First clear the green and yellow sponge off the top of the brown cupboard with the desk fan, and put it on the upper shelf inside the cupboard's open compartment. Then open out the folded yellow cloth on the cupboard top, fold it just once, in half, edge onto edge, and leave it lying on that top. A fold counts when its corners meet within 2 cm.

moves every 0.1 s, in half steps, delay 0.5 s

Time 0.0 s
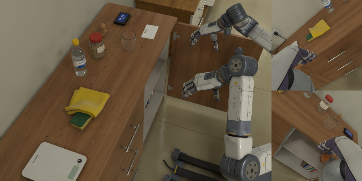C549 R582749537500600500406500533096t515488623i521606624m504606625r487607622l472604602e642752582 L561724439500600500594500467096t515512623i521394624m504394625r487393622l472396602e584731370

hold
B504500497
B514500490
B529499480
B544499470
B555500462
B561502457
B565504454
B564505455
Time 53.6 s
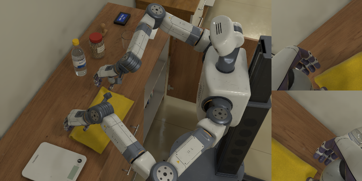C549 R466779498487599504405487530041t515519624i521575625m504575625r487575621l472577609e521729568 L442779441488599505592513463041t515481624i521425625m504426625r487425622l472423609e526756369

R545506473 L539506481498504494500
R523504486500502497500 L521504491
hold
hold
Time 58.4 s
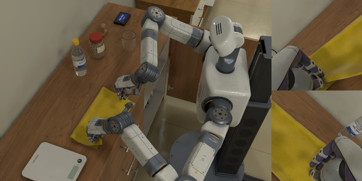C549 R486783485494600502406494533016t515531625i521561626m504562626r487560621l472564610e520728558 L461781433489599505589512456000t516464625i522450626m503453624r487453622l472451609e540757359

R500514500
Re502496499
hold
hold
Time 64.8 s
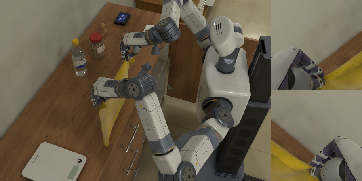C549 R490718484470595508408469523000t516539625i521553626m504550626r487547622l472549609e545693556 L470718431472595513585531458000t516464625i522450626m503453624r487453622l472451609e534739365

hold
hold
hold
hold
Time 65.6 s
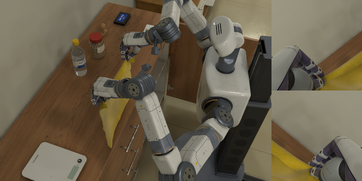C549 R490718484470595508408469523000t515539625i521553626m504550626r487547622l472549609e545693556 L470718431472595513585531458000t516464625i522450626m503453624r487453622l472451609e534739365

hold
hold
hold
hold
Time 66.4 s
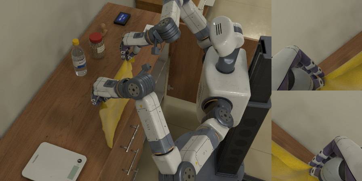C549 R490718484470595508408469523000t516539625i521553626m504550626r487547622l472549609e545693556 L470718431472595513585531458000t516464625i522450626m503453624r487453622l472451609e534739365

hold
hold
hold
hold
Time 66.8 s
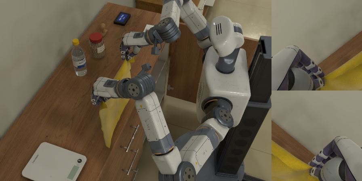C549 R490718484470595508408469523000t516539625i521553626m504550626r487547622l472549609e545693556 L470718431472595513585531458000t516464625i522450626m503453624r487453622l472451609e534739365

hold
hold
hold
hold
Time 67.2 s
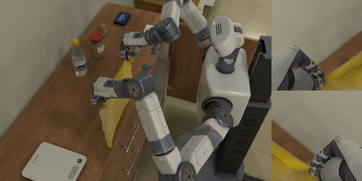C549 R490718484470595508408469523000t515539625i521553626m504550626r487547622l472549609e545693556 L470718431472595513585531458000t516464625i522450626m503453624r487453622l472451609e534739365

hold
hold
R488516505 L487516506
R472534510 L472534510
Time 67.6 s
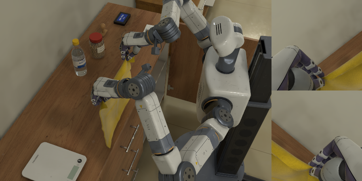C549 R490718484470595508408469523000t516539625i521553626m504550626r487547622l472549609e545693556 L470718431472595513585531458000t516464625i522450626m503453624r487453622l472451609e534739365

R449556519499500498500 L449556519499500498500
R432568525497500497500 L432568525499500496500e484514508
R423574530499500496500 L423576530499500496500e476514515
R422576531499500496500 L422576531499500496500
R421574530499500496500e466542518 L422576531497500497500
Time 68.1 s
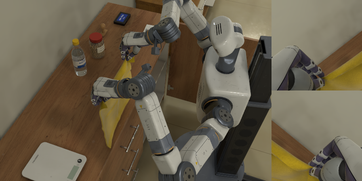C549 R489721485470595508408469523000t516539625i521553626m504550626r487547622l472549609e543695557 L468720432472595513585531458000t516464625i522450626m503453624r487453622l472451609e533740365

R421574530499500496500e469542516 L422574531497500497500
R419574531499500496500e469544513 L421576530497500497500
R422576531499500496500 L421576530499500496500
R423576530497500497500 L422578531499500496500
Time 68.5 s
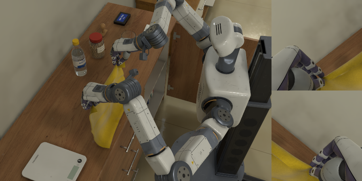C549 R477732489472596507407471523000t516539625i521553626m504550626r487547622l472549609e536703561 L456732436474596513586529458000t516464625i522450626m503453624r487453622l472451609e529743368

R425578529497500497500 L423578530497498497500m501506497
R425580529499502496500 L425580529497498497500
R426582527498502494500e472550495 L426580527496498495500
R426584527498502494500e472552492 L426584527496498495500
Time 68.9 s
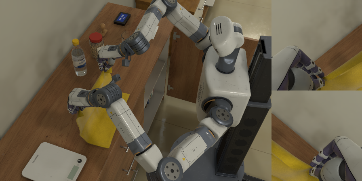C549 R461747495475597506406475523000t516539625i521553626m504550626r487547622l472549609e530711563 L441747442477597511587525457000t516464625i522450626m503453623r487453622l472451609e521747374

R429582528499502496500e474552490 L429582528496498495500
R435578525499502496500e477550488 L438576526499498496500
R444570520 L445570522
R457562515499500498500 L457564515t504463482
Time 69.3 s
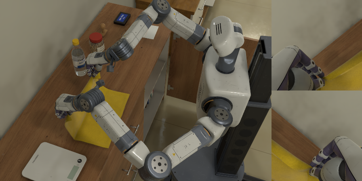C549 R447762501479598506406478524000t516539625i521553626m504550626r487547622l472549609e524722563 L426762448480598510588522458000t516464625i522450626m503454623r487453622l472451609e513752383

R468556511 L466556513498500501500
R475548510 L476548509
R481540508 L481540508
R488526505 L488526505
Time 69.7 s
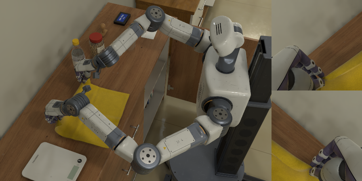C549 R434778506483598505405482526000t515539625i521553626m504550626r487547622l472549609e519731561 L414777453484598508589518458000t516464625i522450626m503454623r487453622l472451609e507756393

R496512501
hold
hold
hold
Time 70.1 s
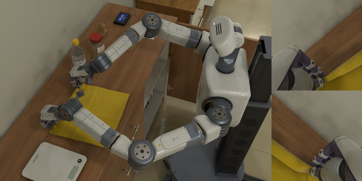C549 R428788508483599505405483526000t515539625i521553626m504550626r487547622l472549609e517738560 L407788455484598507589517458000t516464625i522449626m503454624r487453622l472451609e504761397

hold
Rt503533484i499482492m501492495r500503500l500502501 Lt503468485i497517492m501503498r500498500l500498500
Rt501513493i500498497m500505498r500508500l498511502 L500500500t501486494i499499499m501491501r500492500l498492501
Rt500489499i501515500m500518500r498526502l499522501 Lt499509499i499483501m500482502r498477500l498480501
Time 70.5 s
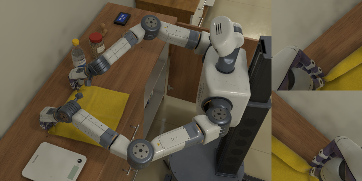C549 R427791508483598505405482526000t515539625i521553626m504550626r487547622l472549609e517739560 L406790455484598507589518458000t516464625i522449626m503454624r487453622l472451609e504761398

Rt500480500i502520500m501522500r499524500l500524500 Lt498518500i499483500m500478502r499473501l500479500
Rt500476500i501520499m501520499r501517500l502516499 Lt499523500i498479498m501483500r501482500
Rt500486500i500511499m501511499r502507498l501508499 Lt500514501i499488499m501487500r502492499l501492499
Rt500496500i500503500m500504500l501503499 Lt500504500i499494499m500493500r501498499l501494499
hold
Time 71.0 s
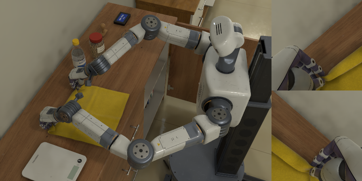C549 R427791508483598505405482526009t515537624i521560626m503560626r486563623l470564611e517739560 L406790455484598507589518458008t516464623i522440626m504442625r486439622l470438611e504761398

Ri500499500r500501500
Rm500499500
hold
hold
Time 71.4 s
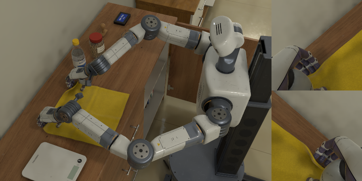C549 R427791508483598505405482526042t515518624i521575625m504575625r488574621l472576609e517739560 L406790455484598507589518458041t515482624i521425625m504426625r487426622l472425609e504761398

R490500503 L491500502
R475498508 L474500506
R449498514 L452490514
R424494521 L434476518
R421476524499500498500 L442460515499496496500
R445446522498500494500 L470450502495490488500
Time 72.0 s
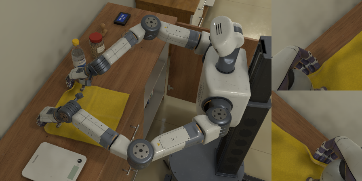C549 R426790509483598505405482526041t515519625i521574625m504574625r488575621l472577609e517739560 L406790455484598507589518458041t515481624i521425625m504425625r487425622l472423609e504761398

R483438520497498487500 L500456487492484484500
R515460518495496478500 L519474476491480479500
R530492517494494477500 L522496476491482479500
R527504514493494480500 L516504482493486482500
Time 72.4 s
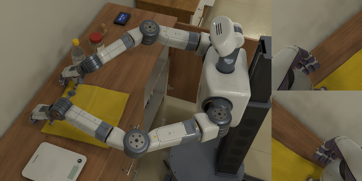C549 R413788513485599504405484526040t515519625i521574625m504574625r488575621l472577609e514744551 L395786458486599507590515459041t515481624i521425625m504425625r487425622l472423609e499758413

R518504509497496487500 L509504490495490488500
hold
hold
hold
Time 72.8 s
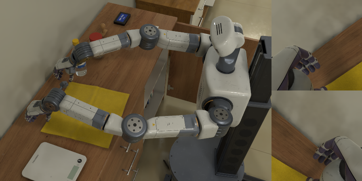C549 R415781515496600501403496524040t515519625i521574625m504574625r488575621l472577609e515742547 L398781454497600501595503469041t515481624i521425625m504425625r487425622l472423609e498751421

R500500500
R500502500 L500502500
R500516500 L500516500
R497534500500502500500 L496534498
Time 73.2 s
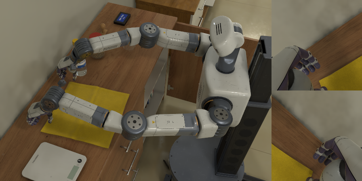C549 R417782516502600500403502522040t515519625i521574625m504574625r488575621l472577609e515742548 L399782453502600499596498473041t515481624i521425625m504425625r487425622l472423609e498749422

R494550499 L493550498e499518496
R494552499499504498500 L492552499500502500500
R497542500 L496544498
R500530500500502500500 L500532500
R500516500 L500516500
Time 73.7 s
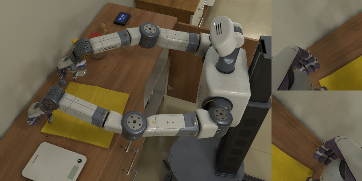C549 R417784516502600500403502523040t515519625i521574625m504574625r488575621l472577609e514743549 L399784453502600499596497473041t515481624i521425625m504425625r487425622l472423609e497751422

hold
hold
hold
R499502498
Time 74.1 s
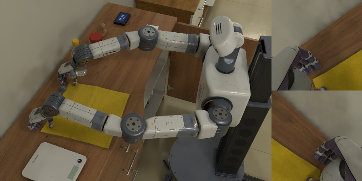C549 R417792516503600499403503524040t515519625i521574625m504574625r488575621l472577609e514748549 L398792453503600499596497472041t515481624i521425625m504425625r487425622l472423609e497754421

hold
R502502499t500506500i500496500m500495500r500495500l500495500 L502502499t500495500i500504500m500505500r500505500l500506500
R504504499 L504502499
R507504499i500496500m500495500l500495500 L507502496t500495500m500505500r500505500l500506500
R509504498t500506500i500496500m500495500r500496500l500495500 L507502496t500496500i500504500m500505500r500505500l500505500
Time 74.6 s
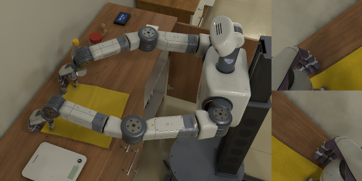C549 R417793516502600499403502524040t515519625i521574625m504574625r488575621l472577609e514748549 L398794453502600499596497472041t515481624i521425625m504425625r487425622l472423609e497755421

R509504498t500505500i500496500m500495500r500496500l500495500 L507504496t501496500m500505500r500505500l500505500
R509504498t500505500i500496500m500495500r500496500l500495500 L509502498t500497500i500503500m500505500r500505500l500505500
R507504499t500505500i500496500m500495500r500496500l500495500 L510502497t500497500i500504500m500505500r500505500l500505500
R507504499t500504500i500496500m500495500r500496500l500495500 L509502495t500497500m500505500r500505500l500505500
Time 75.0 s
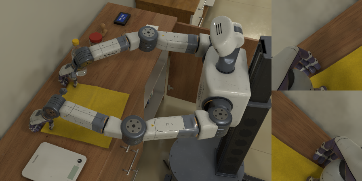C549 R417794516502600499403502524033t515523625i521571625m504570625r488570621l472572609e514748550 L399793453502600499596497472033t514477624i521429625m504429625r487429622l472428609e498755419

R507504499t500504500i500496500m500495500r500496500l500495500 L506502498t500497500i500504500m500505500r500505500l500505500
Rt500504500i500496500m500495500r500496500l500495500 Lt500497500i500504500m500505500r500505500l501505500
Rt500503500i500496500m500495500r500496500l501495500 Lt500497500m500505500r500505500l501505500
Rt500503500i500495500m500494500r500496500l501494500 Lt500497500i500504500m500505500r500505500l500505500
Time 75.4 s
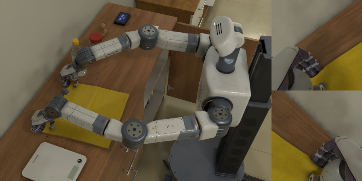C549 R419794516502600499403502524021t515530624i521567625m504564625r488566621l472567609e514747552 L401794452502600499596498472024t515472624i521432625m504435625r487435622l472434609e498756415

Rt500504500i500495500m500494500r500496500l500495500 Lt500496500i500504500m500505500r500506500l500505500
Rt500505500i500495500m500494499r500496500l500495500 Lt500496500i500504500m500506500r500506500l500505500
R498498501t500506500i500494500m500493499r500496500l500495500 L500498500t500495500i500505500m500506499r500506500l500505500
R502488499t500501499i500493499m500493499r500495500l500495500 L502488499t500494500i500505500m500507499r500506500l500505500
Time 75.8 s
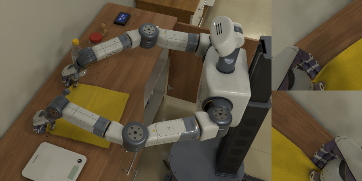C549 R420794515502600499403502524010t515535624i521562625m504558626r488561621l472560609e514747554 L402794452502600499596498472014t515469624i521437625m504441625r487441622l472441609e499756413

R506470498i500493499r500495500l500496500 L506470498t500493500i500506500m500506500
R510452497i500493499r500495500 L512452495t500493500i500506500
R516444497i500494499r500495500 L516444497t500492499i500506499m501503499
R515450496t500505499i499496499r500496500 L516450494t500491499i500507499
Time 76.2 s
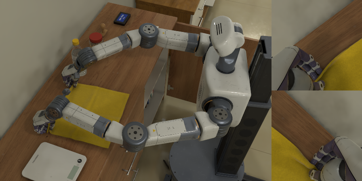C549 R420793515502600499403502524005t515536625i521558626m504553626r488556621l472554609e514747554 L402793452502600499596498472009t515467625i521440625m504446626r487448622l472447609e499756413

R510464497t501518495i499492497m501494497 L510464497t500493498i500504499m501503498
Rt502530488i498487493m501491495 Lt501482493i499510496m501507496
Rt504538482i498482491m501488493 Lt503469486i498517493m501510495
Lt504461480i498521490m501512493
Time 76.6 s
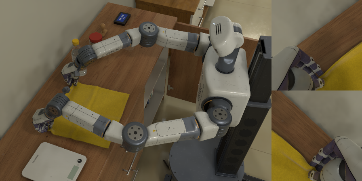C549 R422787515502600499403502524003t516532625i522552626m504549626r488550622l472549609e515743555 L403787451502600499596498472000t515463626i521446626m503451627r487453622l472451609e499753411

Lm501511494
R500500500
Lt503468482m501505497
Lt504472484m501502499
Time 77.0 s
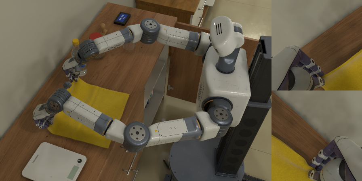C549 R424781514502600499403502524001t516534625i521551625m504550627r488547622l472549609e516741555 L405781451502600499596498472000t516461626i521447626m504452626r487453622l472451609e500751410

hold
hold
hold
hold
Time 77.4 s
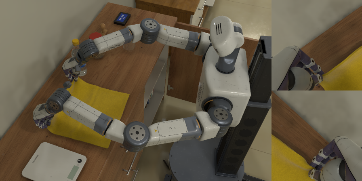C549 R423781514502600499403502524001t516535625i521551626m505550627r488547622l472549609e515741555 L405781451502600499596497472000t516452623i522445627m504460621r487453622l472451609e500751410

hold
hold
hold
hold
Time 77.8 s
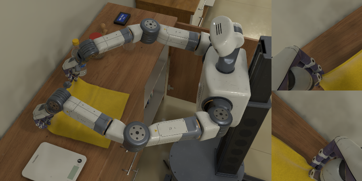C549 R423781514502600499403502524001t516535625i521551626m505550627r488547622l472549609e515741555 L405781451502600499596498472000t516451622i523445627m505461621r487453622l472451609e500751410

hold
hold
hold
hold
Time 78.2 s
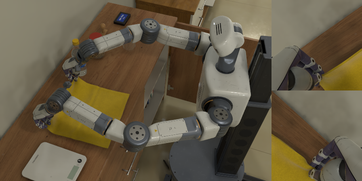C549 R423781514502600499403502524001t516535625i521551626m505550627r488547622l472549609e515741555 L405781451502600499596497472000t516451622i523445627m505461621r487453622l472451609e500751410

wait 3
R512488498 L512486495
R523474494 L528472490
R542454488e515464527 L548454483e522480442
R557444484 L563446479
R568444482500502500500 L575446474500500500500
R574452480500502500500 L581454472
R580468478 L585468468
